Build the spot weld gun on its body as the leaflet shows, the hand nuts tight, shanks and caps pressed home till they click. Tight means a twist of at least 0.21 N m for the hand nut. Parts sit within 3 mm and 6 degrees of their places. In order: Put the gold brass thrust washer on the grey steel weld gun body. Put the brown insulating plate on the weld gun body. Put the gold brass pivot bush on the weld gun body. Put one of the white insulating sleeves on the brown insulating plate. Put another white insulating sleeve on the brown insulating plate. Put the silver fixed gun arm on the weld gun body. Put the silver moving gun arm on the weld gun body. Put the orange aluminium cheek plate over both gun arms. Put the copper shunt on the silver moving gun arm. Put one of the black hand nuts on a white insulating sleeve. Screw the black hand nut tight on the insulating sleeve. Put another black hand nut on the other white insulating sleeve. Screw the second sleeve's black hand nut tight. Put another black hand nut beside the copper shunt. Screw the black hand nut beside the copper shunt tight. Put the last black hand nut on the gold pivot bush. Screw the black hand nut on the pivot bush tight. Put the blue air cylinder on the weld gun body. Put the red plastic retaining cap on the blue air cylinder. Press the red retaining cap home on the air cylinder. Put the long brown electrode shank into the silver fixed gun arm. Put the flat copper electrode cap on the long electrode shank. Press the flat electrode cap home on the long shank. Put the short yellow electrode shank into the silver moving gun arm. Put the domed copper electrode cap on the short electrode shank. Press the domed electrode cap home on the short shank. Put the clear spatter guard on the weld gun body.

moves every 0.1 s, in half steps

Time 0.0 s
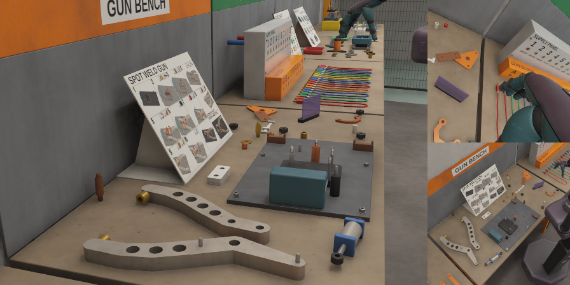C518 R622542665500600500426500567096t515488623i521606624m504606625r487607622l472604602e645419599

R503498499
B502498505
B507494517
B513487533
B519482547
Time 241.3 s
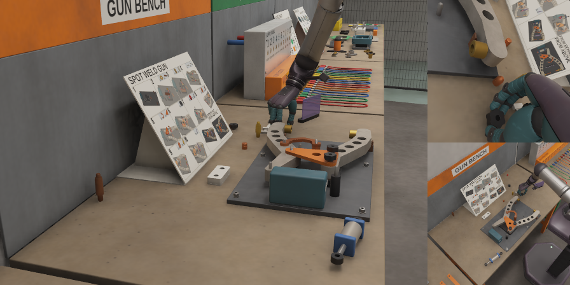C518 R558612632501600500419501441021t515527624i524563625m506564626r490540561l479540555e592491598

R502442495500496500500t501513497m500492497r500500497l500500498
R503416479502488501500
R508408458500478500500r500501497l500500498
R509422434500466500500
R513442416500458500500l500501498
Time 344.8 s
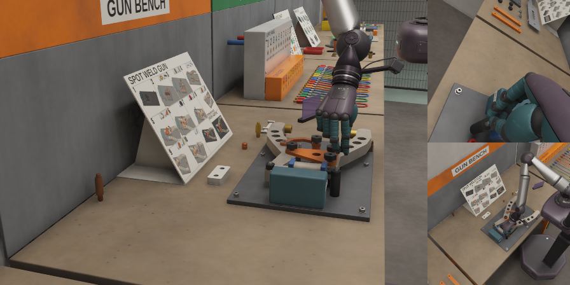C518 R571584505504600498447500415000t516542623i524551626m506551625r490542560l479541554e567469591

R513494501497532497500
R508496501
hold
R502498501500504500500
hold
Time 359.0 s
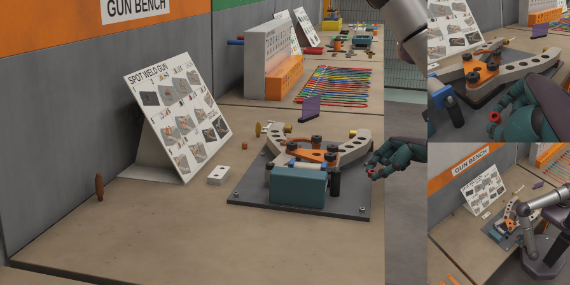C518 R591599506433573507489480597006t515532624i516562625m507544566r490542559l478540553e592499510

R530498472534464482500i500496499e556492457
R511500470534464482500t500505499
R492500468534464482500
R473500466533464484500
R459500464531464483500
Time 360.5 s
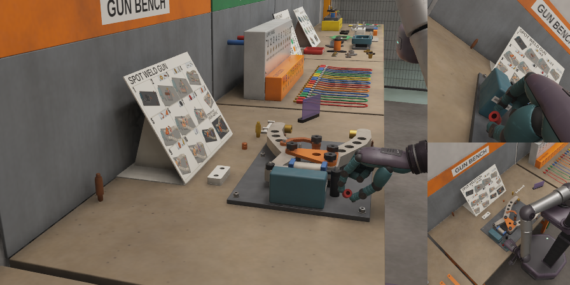C518 R570601484453585521422448535005t516533624i516562625m507544566r490542559l478540553e599495505

R436502461534462482500t501509497i501491497m500501498r500501498l501501498
R436502461534464482500t501510497i501490497m500501498
R435502460532464481500t501511497i501489497
R436502463532464481500r500500499l500500499
R434500466531464483500
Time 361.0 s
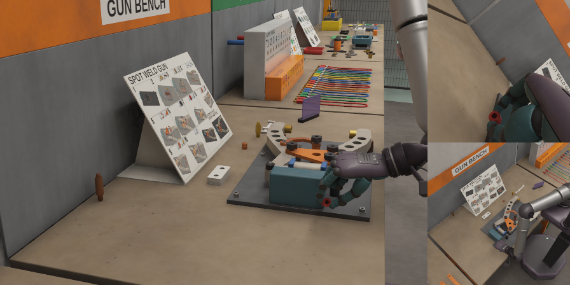C518 R556602475458585531410456498004t516534624i515561625m507545563r490543557l479541551e596494507

R434500471531464483500
R435500480531462483500
R434500486532462481500
R434500497532462481500
R432500505534464482500
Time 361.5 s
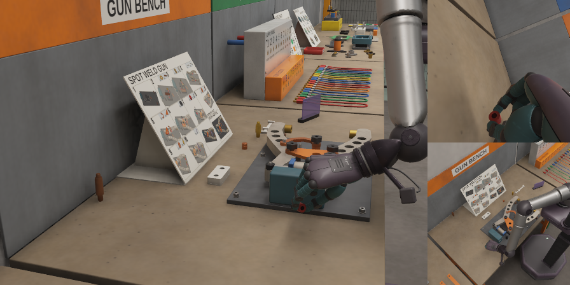C518 R542603471459582540410471467004t516534624i515562626m507545563r490543556l478541551e592492511

R431500513534464482500
R431502518531464483500t501508498i501490497
R431508522531464483500t501506498i501492497
R438516523529466484500t501505498i501493497
R451532518523474488500t501504499i501494498l500500501
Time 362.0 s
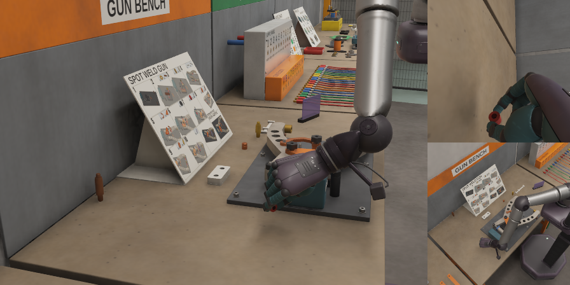C518 R528604474458577548419492441005t516533624i515561625m507545563r490543556l478541551e586491517

R468546512515482491500t501504499i501496499m500499501r500500501
R486540507t501505499m500499502r500500502l501500502
Rt501504499
Rm499500502l501499501
Rr500499501l500499501
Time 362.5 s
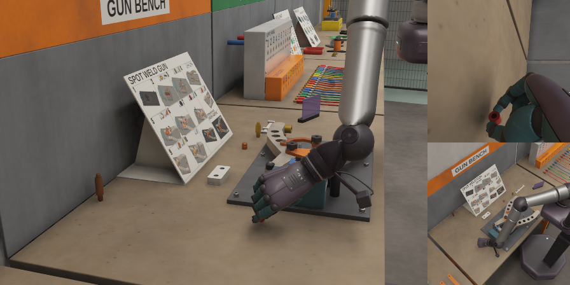C518 R524610476457575550424500435005t516533624i516562625m507544565r490543558l479541553e584497518

hold
hold
R503506499
R503512499
R503512499
R503510499
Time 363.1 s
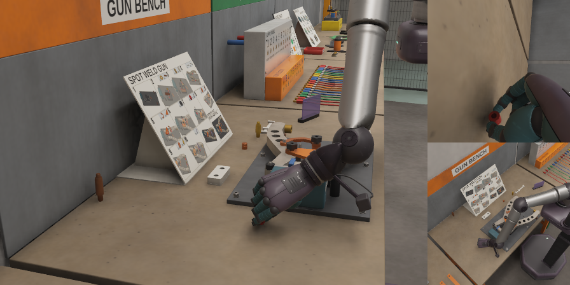C518 R524612476457575550424500435005t516533624i516562625m506544566r490542559l478540553e584498518

hold
hold
hold
Ri500496499
Rt500501500i500499500
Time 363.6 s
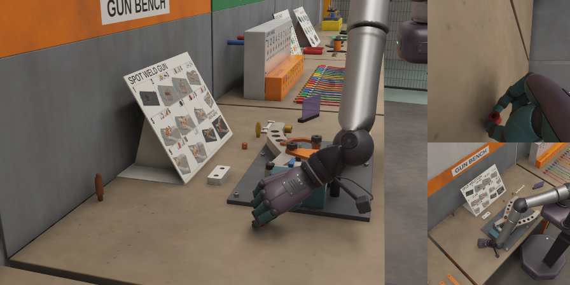C518 R524613475457575550424500435005t516533624i516562625m506544566r490542559l478540553e584499518

Rt500499500i500501500
Rt500496500i500503500
Rt500494500i500505500
Rt500491500i500508500m500500502r500500502l500499502
Rt500494500i499506500l501498503
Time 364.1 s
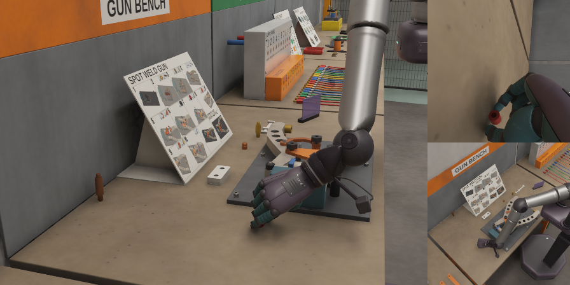C518 R524613475457575550424500435014t515527624i516567625m506544566r490541559l478540554e584499518

Ri499505500m500498505l501498503
Ri499501500r500500502l501499503
Rm500499504
Ri500499500r500500502
Rm500500502r500500502l500500501
R501498503498500499500m500501502r500500502
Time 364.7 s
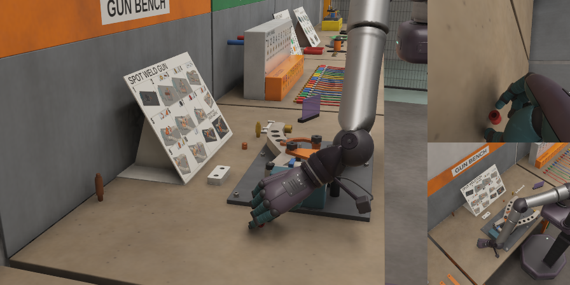C518 R524613475457575550424500435018t515524624i515571625m506542572r490541563l479538558e584499518

R498494504489500491500r500500502l500501501
R496490505478500480500
R492490508468500473500t500500501m500501501r500499501l500501501
R494492508464500469500r500499501
R496492509462500468500
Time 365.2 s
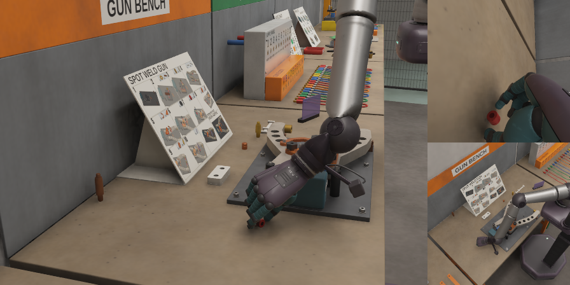C518 R523612476467586538424500435019t515523625i515571625m506544574r490541565l479539559e579494524

R497492507461500465500
R496494509461500465500
R496496509459500464500
R496496509458500466500
R496496509458500466500
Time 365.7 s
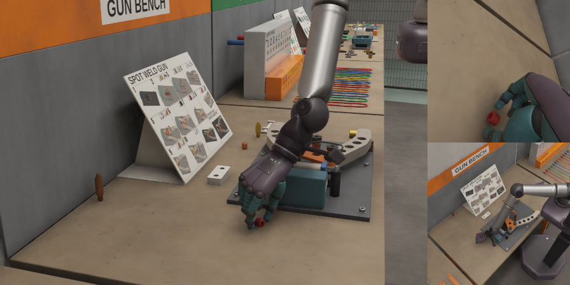C518 R523612476490599513424500435019t515523625i515571625m506544574r490540566l479539559e570490539

R498496510458500466500
R496498509458500466500
R496498509459500464500
R496500509461500465500
R496500509460500467500
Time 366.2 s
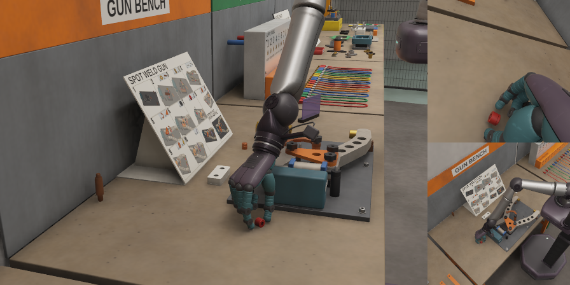C518 R523612476511599488424500435019t515523625i515571625m506544574r490540566l479539559e565493552

R498500510460500467500
R498502510458500466500
R498502510458500466500
R499504508458500466500
R499504508462500468500
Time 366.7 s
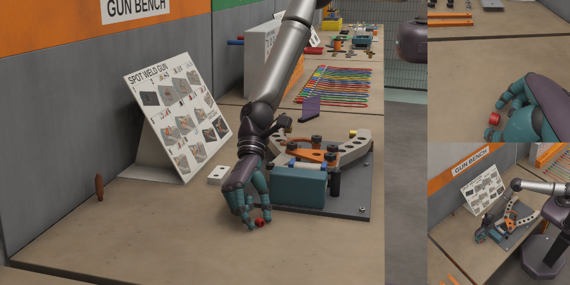C518 R522612477533586461424500435019t515524625i515571625m506544574r490540566l479539559e563502558

R499502506473500477500
R500500504484500486500t500499499
hold
hold
hold
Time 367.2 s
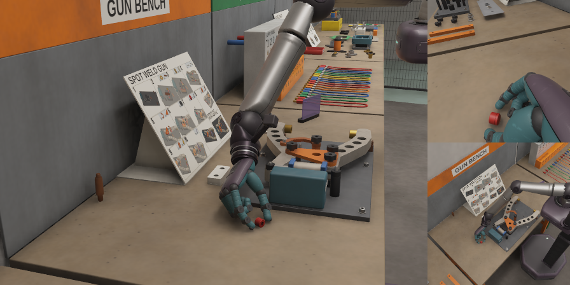C518 R522612477544574449424500435019t515523624i515571625m506544574r490540566l479539559e563509560

hold
R502500501t500504501i500495500
R500502500
R500502500500502500500t500504500i500495500
Rt499506500i500495500
R502502501i500495500
